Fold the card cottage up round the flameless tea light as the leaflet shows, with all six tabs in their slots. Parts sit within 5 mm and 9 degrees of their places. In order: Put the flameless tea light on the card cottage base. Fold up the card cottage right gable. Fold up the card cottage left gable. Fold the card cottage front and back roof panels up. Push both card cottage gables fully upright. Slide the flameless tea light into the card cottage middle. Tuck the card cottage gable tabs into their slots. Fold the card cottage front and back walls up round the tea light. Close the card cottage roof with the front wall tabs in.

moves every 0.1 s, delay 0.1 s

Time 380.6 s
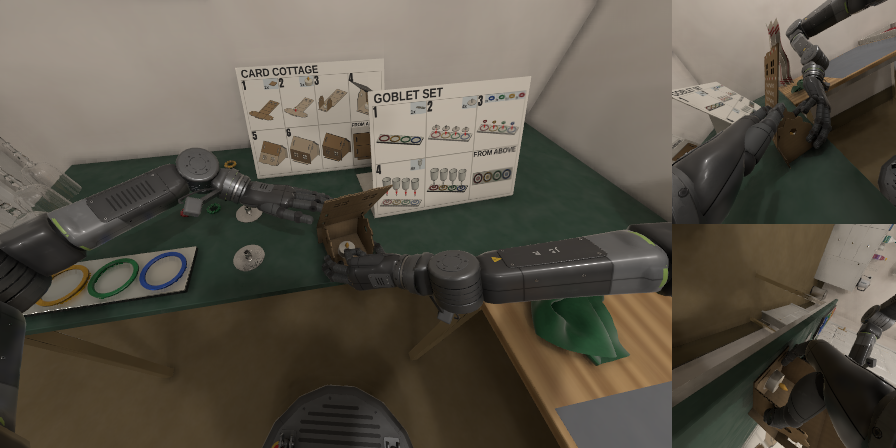C550 R508610318476543587412527462086t516502624i520587625m504620623r488606622l479539560e610549276 L475600326539590479408538489030t556397575i526356597m504347602r482356598l460378587e383566279 E503540

Rt500502501
Rt500503501 Li501500500
Ri507508500
Rt500503500i507509500
Li502500500
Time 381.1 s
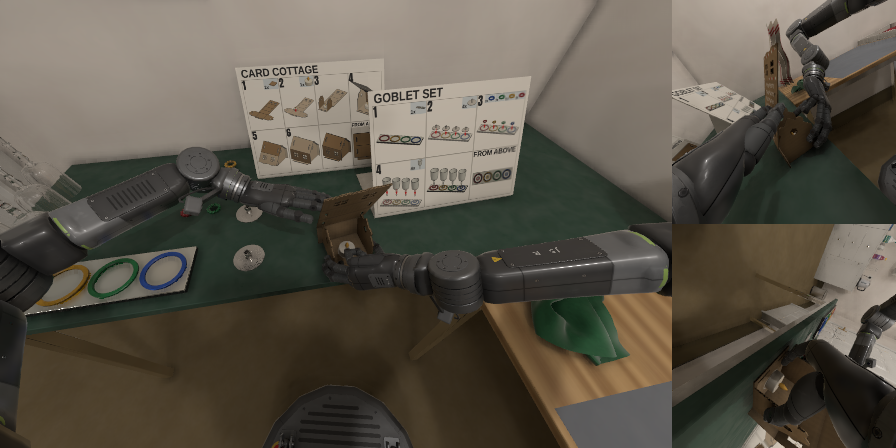C550 R508610318476543587412527462085t516504625i521587626m504620623r488606622l479539560e610549276 L475600326539590479408538489030t556397575i526356596m504347602r482356598l460378587e383566279 E503540

Rt499497499i500502500
Rt499495499i501503499
Ri501504498
Ri504506498 L500499499500500500500
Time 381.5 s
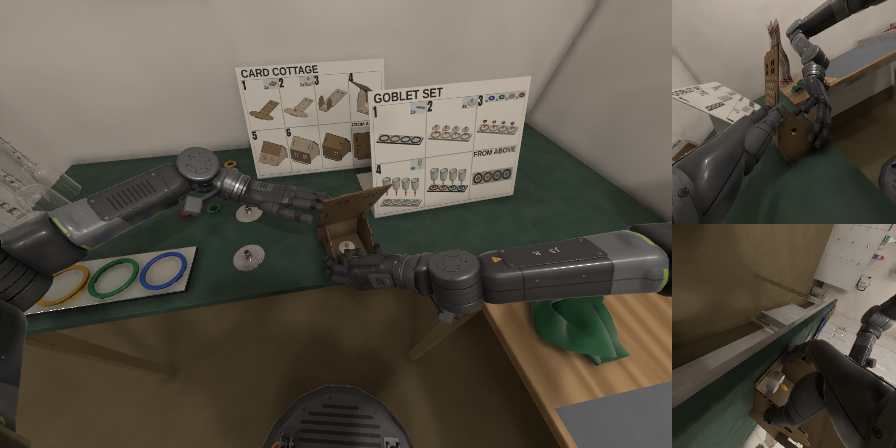C550 R508611317476544587412527462087t515501624i519586626m504620623r488606622l479539560e610549276 L475600326539590479408538489030t556397575i527356596m504347602r482356598l460378587e383566279 E503540

Ri506507499
Li501500500
Ri506503501
Rt500502500i505499502 Li502500500
Rt500504501i505497502
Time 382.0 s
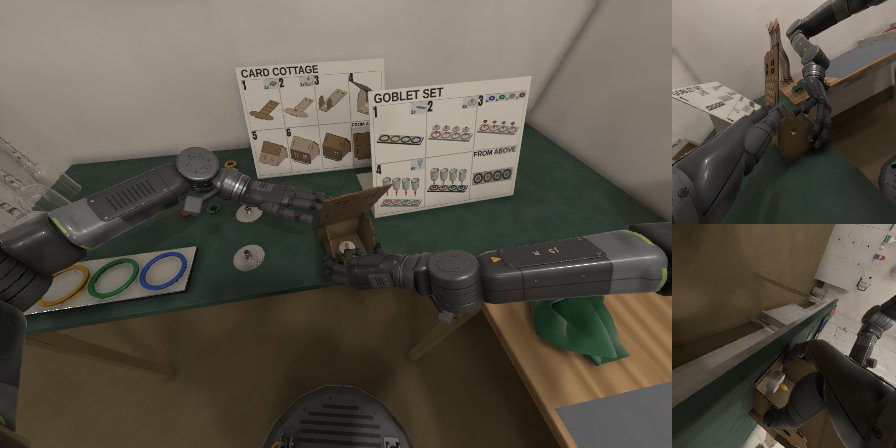C550 R508611318476543587412527462089t515499624i520587624m504620623r488606622l479539560e610549276 L475600326539590479408538489030t556397575i528356596m504347602r482356598l460378587e383566279 E503540

Rt500505501i505497502
Rt500506501i505500501
Ri506504501
Ri506507500
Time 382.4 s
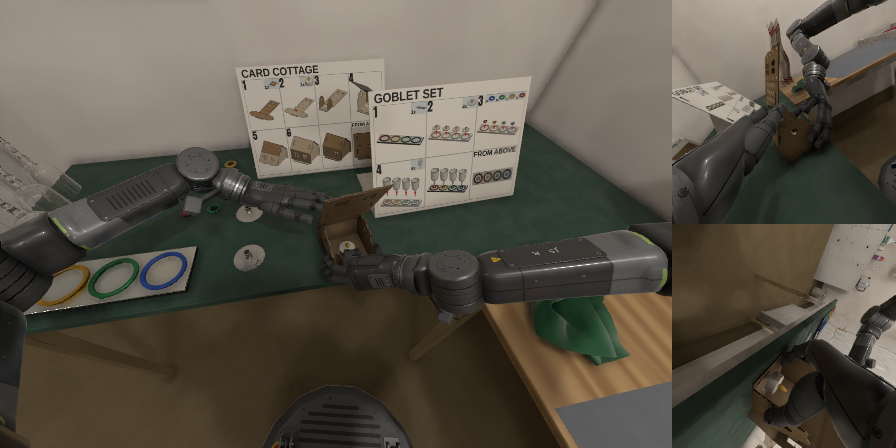C550 R508610317476543587412527462085t515503625i521584626m504620623r488606622l479539560e610549276 L475600326539590479408538489030t556397575i529356596m504347602r482356598l460378587e383566279 E503540

Rt501501500i506509499 Li501500500
Rt500498499i505506498
Li502500500
hold
